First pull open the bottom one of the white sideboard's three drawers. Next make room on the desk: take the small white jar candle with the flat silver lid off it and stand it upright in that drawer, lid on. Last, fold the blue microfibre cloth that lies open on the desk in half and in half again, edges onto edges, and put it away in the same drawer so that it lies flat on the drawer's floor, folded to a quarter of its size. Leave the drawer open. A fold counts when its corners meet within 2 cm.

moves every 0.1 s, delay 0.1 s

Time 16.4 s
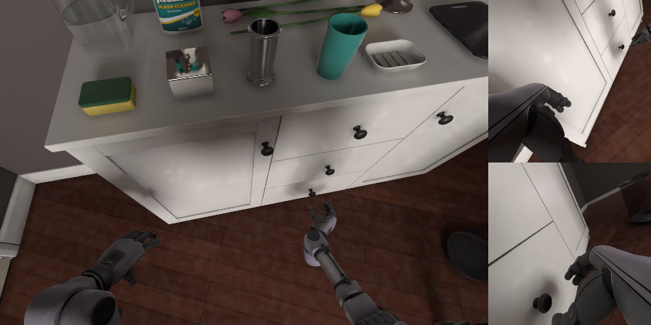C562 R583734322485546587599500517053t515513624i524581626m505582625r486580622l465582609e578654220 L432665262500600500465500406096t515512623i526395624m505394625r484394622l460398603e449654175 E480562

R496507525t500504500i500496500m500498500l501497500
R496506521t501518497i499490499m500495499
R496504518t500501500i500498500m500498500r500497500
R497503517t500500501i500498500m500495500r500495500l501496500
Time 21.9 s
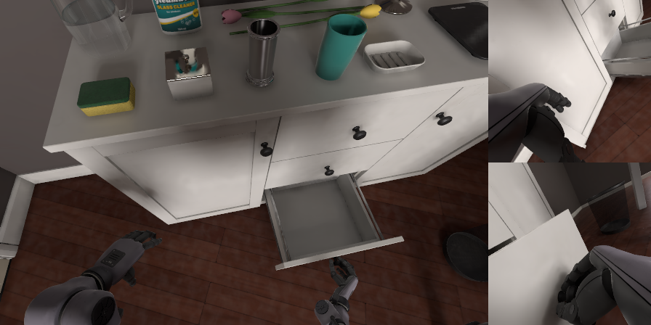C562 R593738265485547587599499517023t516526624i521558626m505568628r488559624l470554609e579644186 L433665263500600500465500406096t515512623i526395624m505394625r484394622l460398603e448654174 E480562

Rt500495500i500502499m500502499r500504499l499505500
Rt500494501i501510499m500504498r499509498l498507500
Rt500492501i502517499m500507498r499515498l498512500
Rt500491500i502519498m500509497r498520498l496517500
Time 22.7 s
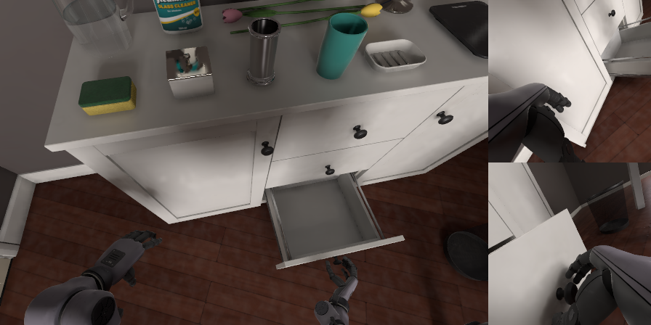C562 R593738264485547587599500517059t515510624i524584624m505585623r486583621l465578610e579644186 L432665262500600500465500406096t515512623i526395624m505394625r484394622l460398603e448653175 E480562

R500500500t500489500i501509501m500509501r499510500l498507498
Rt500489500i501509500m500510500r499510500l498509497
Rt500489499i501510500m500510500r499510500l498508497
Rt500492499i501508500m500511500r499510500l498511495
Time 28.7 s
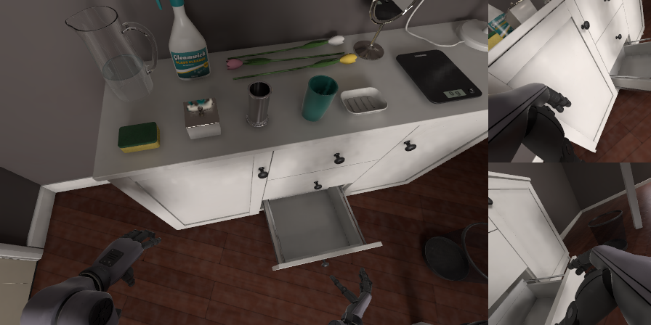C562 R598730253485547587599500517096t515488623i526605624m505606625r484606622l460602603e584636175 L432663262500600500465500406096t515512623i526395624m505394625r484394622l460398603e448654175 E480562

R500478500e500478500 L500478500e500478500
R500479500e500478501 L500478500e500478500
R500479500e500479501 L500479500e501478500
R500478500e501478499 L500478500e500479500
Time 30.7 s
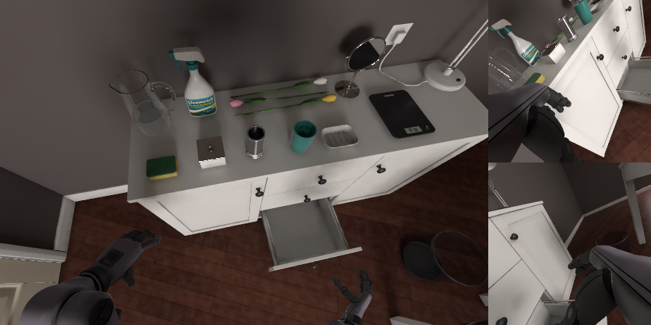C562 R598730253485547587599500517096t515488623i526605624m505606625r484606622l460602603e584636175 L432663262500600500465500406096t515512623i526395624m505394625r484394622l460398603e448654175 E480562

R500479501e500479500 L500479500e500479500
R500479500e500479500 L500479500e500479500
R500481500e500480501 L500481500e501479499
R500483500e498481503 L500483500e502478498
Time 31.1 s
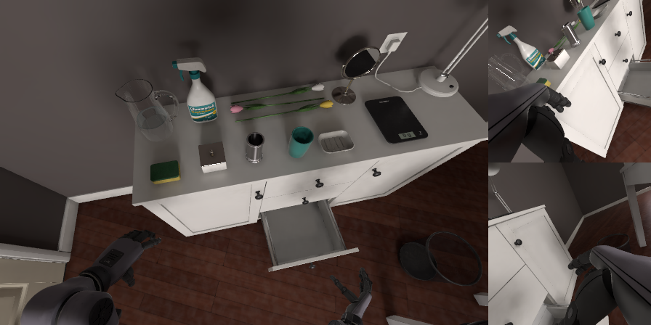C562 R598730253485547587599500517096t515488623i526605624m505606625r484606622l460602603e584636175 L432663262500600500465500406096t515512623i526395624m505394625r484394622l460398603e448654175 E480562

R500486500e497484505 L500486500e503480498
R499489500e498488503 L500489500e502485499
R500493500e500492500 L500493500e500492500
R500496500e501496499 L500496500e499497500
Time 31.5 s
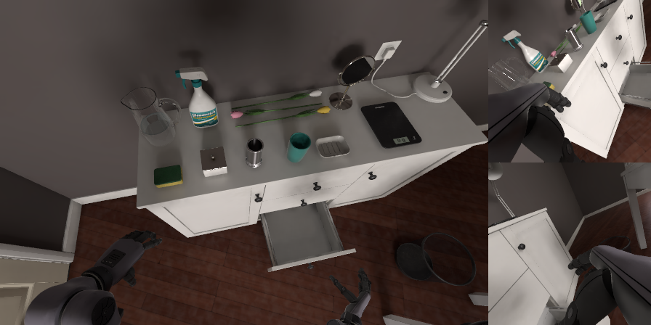C562 R598732253485547587599500517096t515488623i526605624m505606625r484606622l460602603e583637177 L432665262500600500465500406096t515512623i526395624m505394625r484394622l460398603e449653174 E480562

hold
hold
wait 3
R498500502500499500500
R493500509500496501500
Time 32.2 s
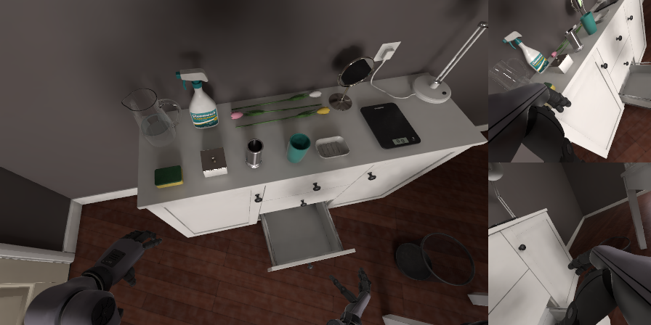C562 R598732253485547587599500517096t515488623i526605624m505606625r484606622l460602603e583637176 L432665262500600500465500406096t515512623i526395624m505394625r484394622l460398603e448654175 E480562

R486500518499493502500
R478499528499490503500
R471497535499487503500
R463495541499483502500
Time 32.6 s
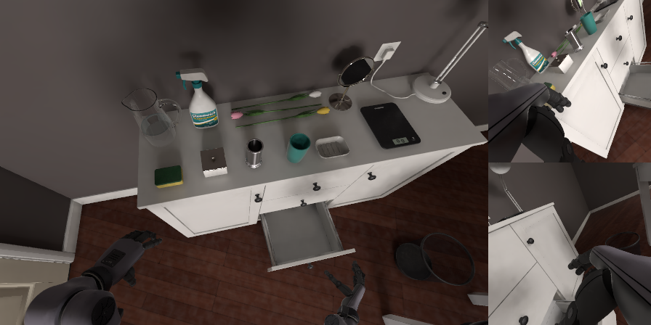C562 R592732260476547585597503525096t515488623i526605624m505606625r484606622l460602603e583638178 L432665262500600500465500406096t515512623i526395624m505394625r484394622l460398603e448654175 E480562

R456491546499479502500
R450486550500476501500
R445481551501473500500
R441476549501470498500
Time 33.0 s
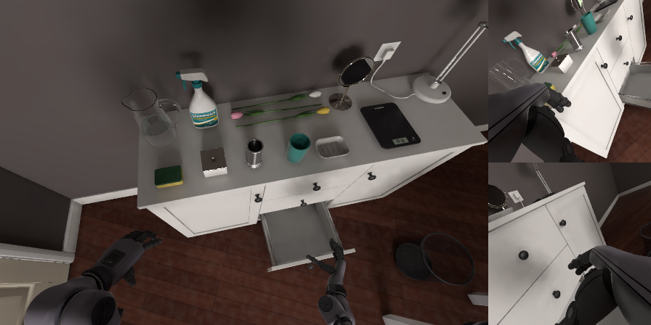C562 R577730275456547577588506547096t515488623i526605624m505606625r484606622l460602603e583641182 L432665262500600500465500406096t515512623i526395624m505394625r484394622l460398603e449654175 E480562

R439470545502467495500
R440464540504465492500
R441460535505464490500
R445458528506464488500
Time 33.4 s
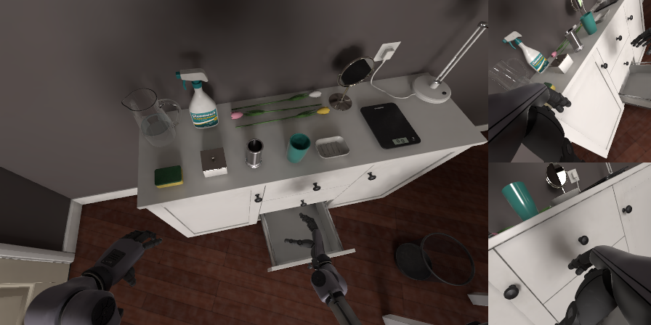C562 R548718296428549549555499583096t515488623i526605624m505606625r484606622l460602603e582645189 L432665262500600500465500406096t515512623i526395624m505394625r484394622l460398603e449654175 E480562

R451456522508464485500
R459456515509465483500
R467457509510465481500
R477461504510467480500
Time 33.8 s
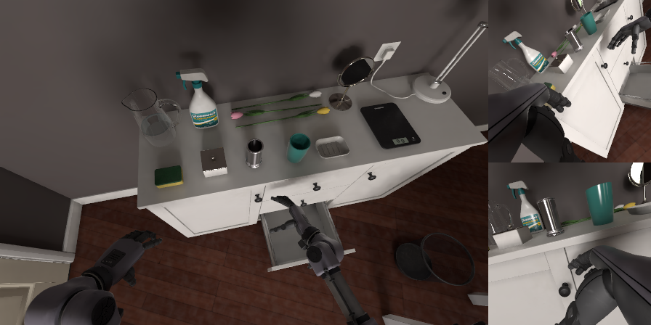C562 R529703303423560519513485598096t515488623i526605624m505606625r484606622l460602603e581649198 L432665262500600500465500406096t515512623i526395624m505394625r484394622l460398603e449654175 E480562

R485462501511468478500
R494465499510472478500
R501467497510474477500
R507470496509476478500
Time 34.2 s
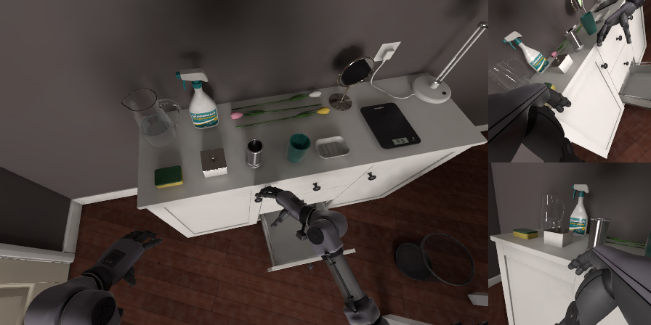C562 R521686304444582497458475587096t515488623i526605624m505606625r484606622l460602603e581651207 L432665262500600500465500406096t515512623i526395624m505394625r484394622l460398603e449654175 E480562

R512472496508479479500
R515474496508482480500
R517476495507484482500
R517479495505487484500
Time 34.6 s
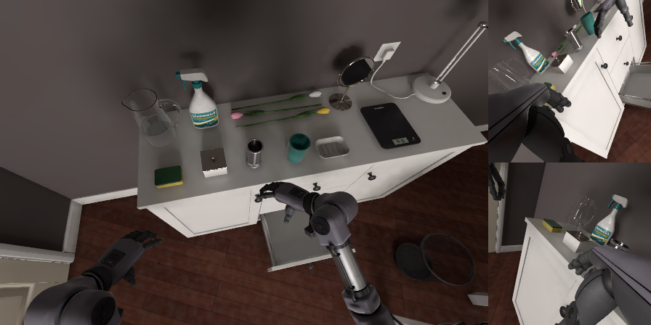C562 R526676302469595494431482570096t515488623i526605624m505606625r484606622l460602603e580653214 L432665262500600500465500406096t515512623i526395624m505394625r484394622l460398603e448654175 E480562

R517482496504489485500
R515485496503492487500
R512488496502494491500
R508491497501496494500
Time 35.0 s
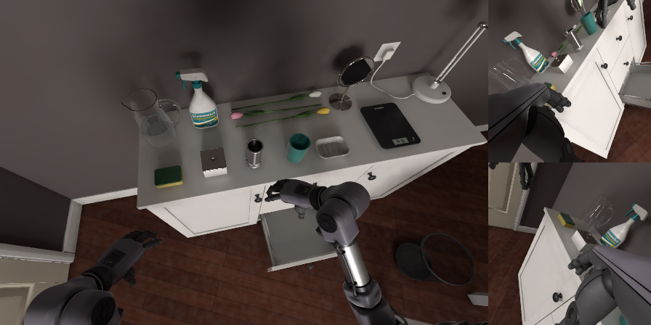C562 R533668301492600499417494555096t515488623i526605624m505606625r484606622l460602603e579654219 L432665262500600500465500406096t515512623i526395624m505394625r484394622l460398603e448654175 E480562

R506495499501497496500
R502498500500499498500
hold
hold
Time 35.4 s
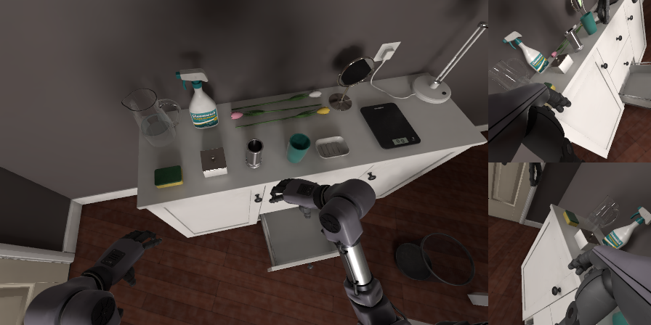C562 R537665300500600500414500551096t515488623i526605624m505606625r484606622l460602603e580654221 L432665262500600500465500406096t515512623i526395624m505394625r484394622l460398603e448654175 E480562

hold
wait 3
B498498496
B495493489
B491486479
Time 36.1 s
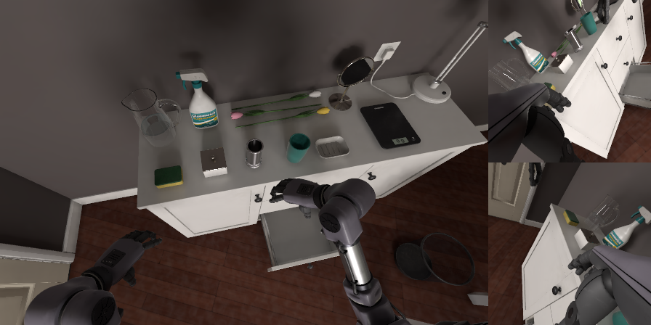C562 R537665300500600500414500551096t515488623i526605624m505606625r484606622l460602603e579654221 L432665262500600500465500406096t515512623i526395624m505394625r484394622l460398603e449654175 E480562

B487479469
B482473460
B478469452
B474464443
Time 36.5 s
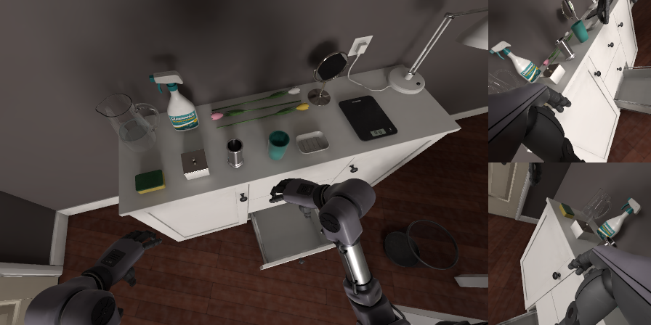C562 R537665300500600500414500551096t515488623i526605624m505606625r484606622l460602603e579654221 L432665263500600500465500406096t515512623i526395624m505394625r484394622l460398603e449654175 E480562

B471460436
B468456431
B466453426
B464451422
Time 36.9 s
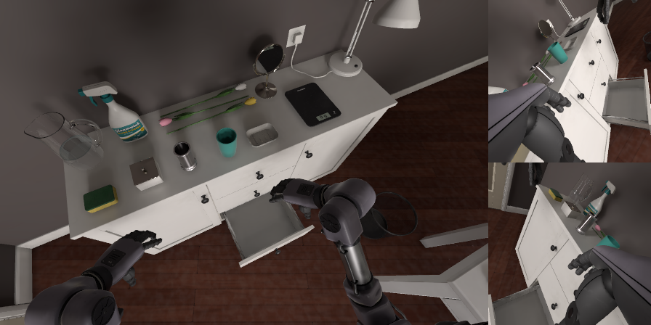C562 R537665300500600500414500551096t515488623i526605624m505606625r484606622l460602603e580654221 L432665263500600500465500406096t515512623i526395624m505394625r484394622l460398603e449654175 E480562

B462449418
B460447415
B460446414
B459445414
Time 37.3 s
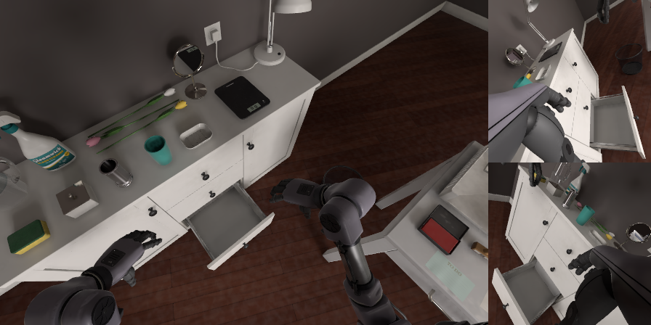C562 R537665300500600500414500551096t515488623i526605624m505606625r484606622l460602603e584654218 L432665263500600500465500406096t515512623i526395624m505394625r484394622l460398603e451654176 E480562

B461447417
B463450420
B464452422
B466454426
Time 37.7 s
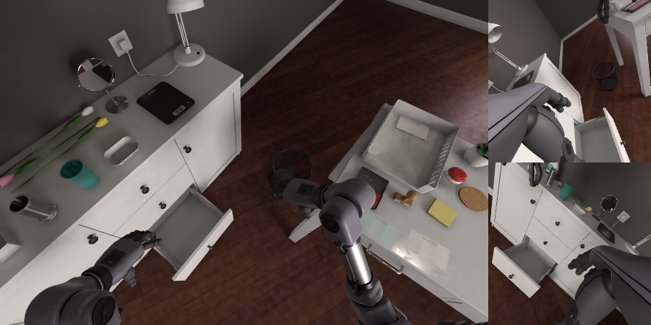C562 R537665300500600500414500551096t515488623i526605624m505606625r484606622l460602603e580654221 L432665262500600500465500406096t515512623i526395624m505394625r484394622l460398603e449654175 E480562

B469457433
B472461439
B476466448
B481472456
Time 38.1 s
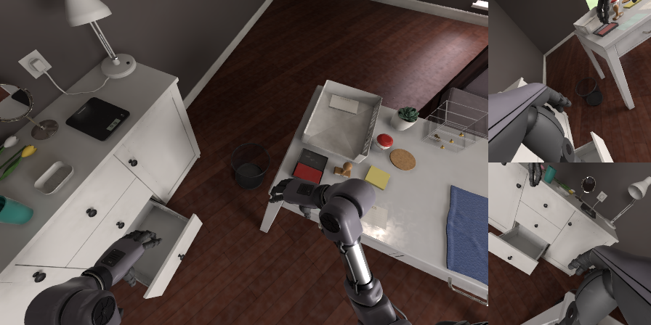C562 R537665300500600500414500551096t515488623i526605624m505606625r484606622l460602603e580654221 L433665262500600500465500406096t515512623i526395624m505394625r484394622l460398603e449654175 E480562

B485477465
B489483473
B493489483
hold
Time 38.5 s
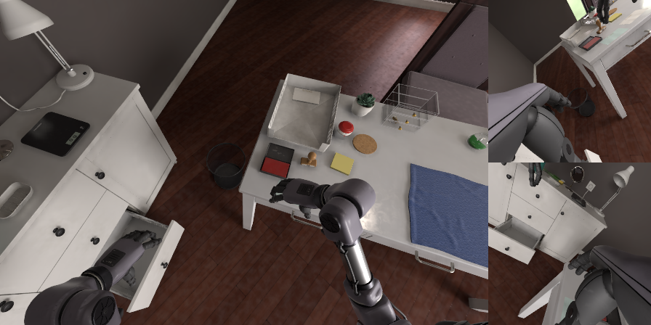C562 R537665300500600500414500551096t515488623i526605624m505606625r484606622l460602603e579654221 L433665262500600500465500406096t515512623i526395624m505394625r484394622l460398603e448654175 E480562

B502496494
B507490488
B511480477
B515472467
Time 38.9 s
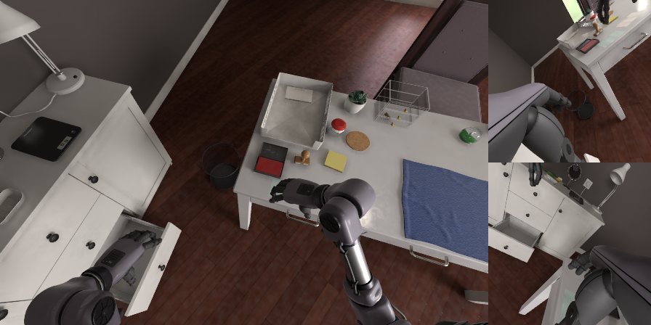C562 R536665299500600500414500551096t515488623i526605624m505606625r484606622l460602603e580654222 L432665262500600500465500406096t515512623i526395624m505394625r484394622l460398603e449653175 E480562

B519464457
B523457449
B526451443
B528446437
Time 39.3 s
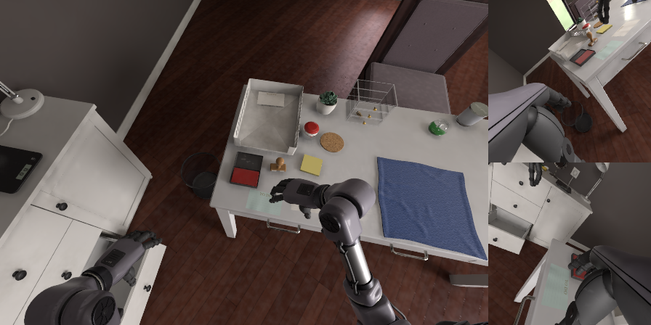C562 R536665299500600500414500551096t515488623i526605624m505606625r484606622l460602603e580654221 L432665262500600500465500406096t515512623i526395624m505394625r484394622l460398603e449654175 E480562

B530442431
B531438427
B533435424
B533435424
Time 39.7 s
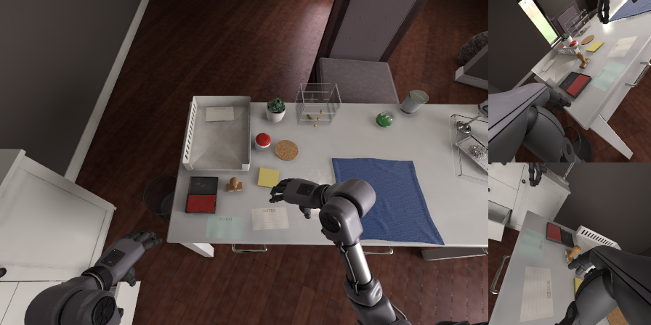C562 R536665300500600500414500551096t515488623i526605624m505606625r484606622l460602603e580654221 L432665262500600500465500406096t515512623i526395624m505394625r484394622l460398603e449654175 E480562

B533434422
B532436425
B531438427
B530442431
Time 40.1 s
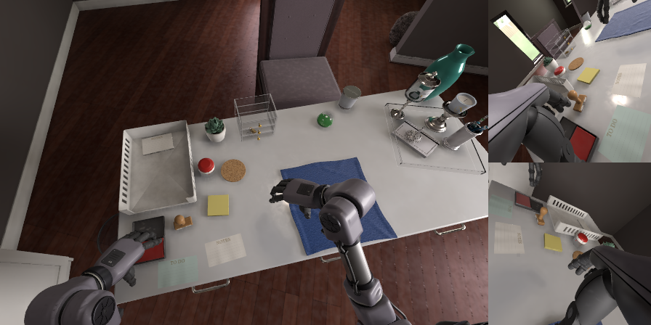C562 R537665300500600500414500551096t515488623i526605624m505606625r484606622l460602603e580654221 L432665263500600500465500406096t515512623i526395624m505394625r484394622l460398603e449654175 E480562

B528446436
B526451442
B523458450
B519465458
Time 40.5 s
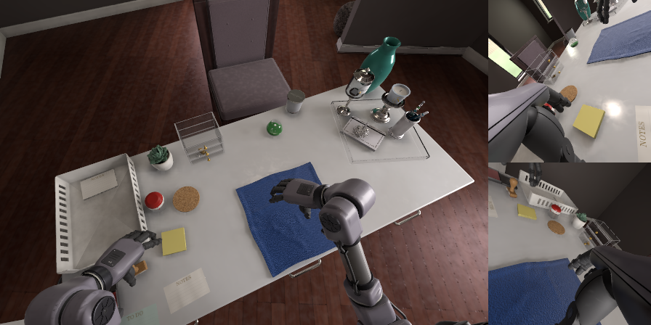C562 R537665300500600500414500551096t515488623i526605624m505606625r484606622l460602603e580654221 L432665263500600500465500406096t515512623i526395624m505394625r484394622l460398603e449654175 E480562

B514474469
B510482477
B506490487
hold
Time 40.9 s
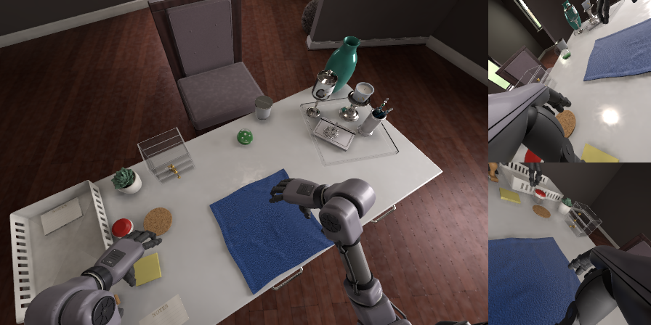C562 R537665300500600500414500551096t515488623i526605624m505606625r484606622l460602603e579654221 L433665263500600500465500406096t515512623i526395624m505394625r484394622l460398603e448654175 E480562

hold
hold
hold
hold
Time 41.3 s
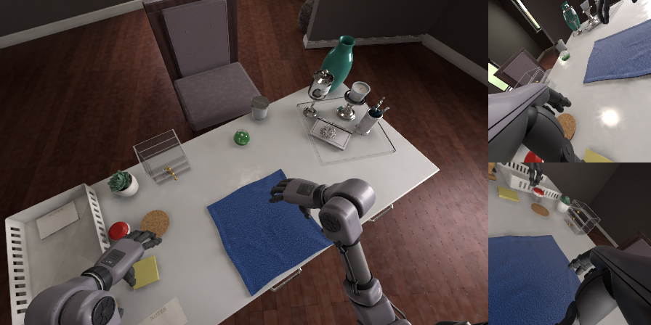C562 R537665300500600500414500551096t515488623i526605624m505606625r484606622l460602603e579654221 L432665262500600500465500406096t515512623i526395624m505394625r484394622l460398603e449654175 E480562

hold
hold
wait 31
B500500501
B501498508
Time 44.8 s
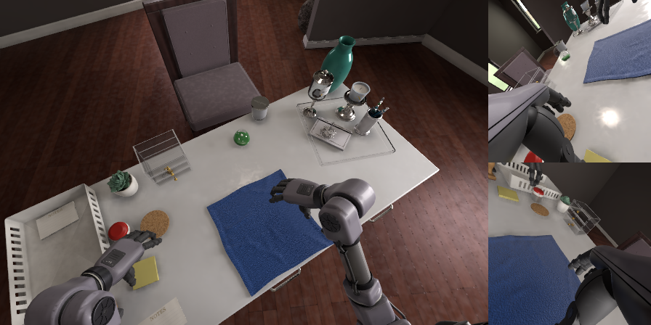C562 R537665300500600500414500551096t515488623i526605624m505606625r484606622l460602603e579654221 L432665262500600500465500406096t515512623i526395624m505394625r484394622l460398603e448654175 E480562

B503495523
B505490541
B507487556
B509484566
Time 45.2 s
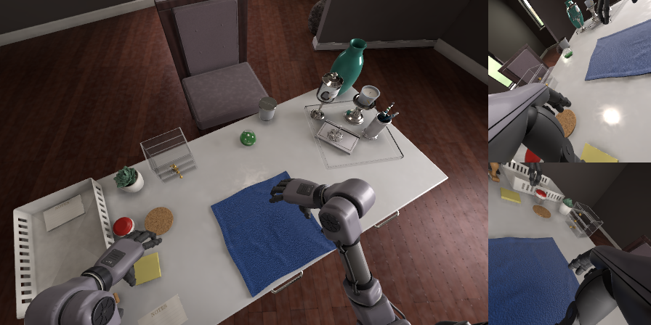C562 R537665300500600500414500551096t515488623i526605624m505606625r484606622l460602603e579654221 L432665262500600500465500406096t515512623i526395624m505394625r484394622l460398603e448654175 E480562

B510484569
B510484568
B508486561
B506489548
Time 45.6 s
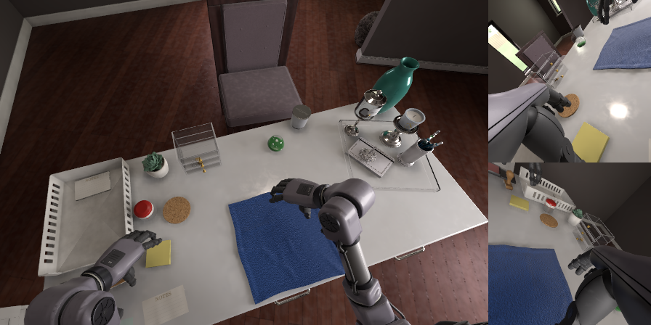C562 R537665300500600500414500551096t515488623i526605624m505606625r484606622l460602603e579654221 L432665262500600500465501406096t515512623i526395624m505394625r484394622l460398603e448653174 E480562

B504493533
hold
hold
hold
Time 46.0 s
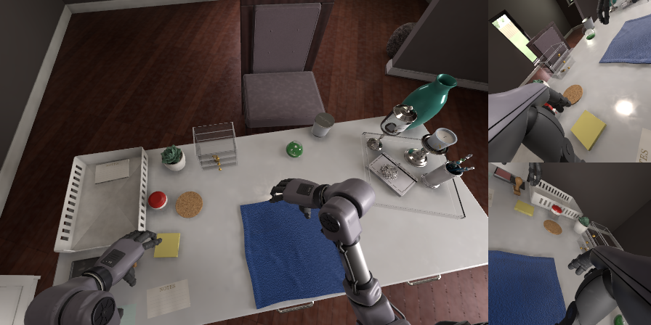C562 R537665300500600500414500551096t515488623i526605624m505606625r484606622l460602603e579654221 L432665263500600500465500406096t515512623i526395624m505394625r484394622l460398603e448654174 E480562

hold
hold
hold
hold
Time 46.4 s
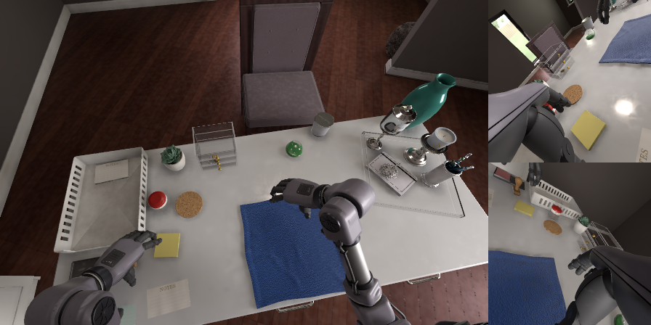C562 R537665300500600500414500551096t515488623i526605624m505606625r484606622l460602603e579654221 L432665262500600500465500406096t515512623i526395624m505394625r484394622l460398603e448654175 E480562

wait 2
R504500506500502500500
R508499513500504500500
R516498524500508500500
R522498533500511500500
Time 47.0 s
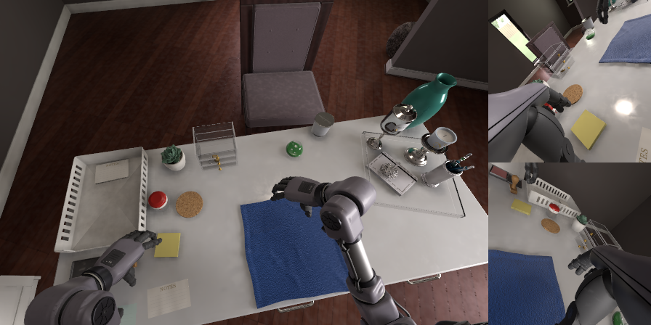C562 R538665302500600500415500553096t515488623i526605624m505606625r484606622l460602603e583653224 L432665262500600500465500406096t515512623i526395624m505394625r484394622l460398603e448654175 E480562

R527499540500513500500
R529498543501514500500
R529498544501514500500
R528498543501514500500
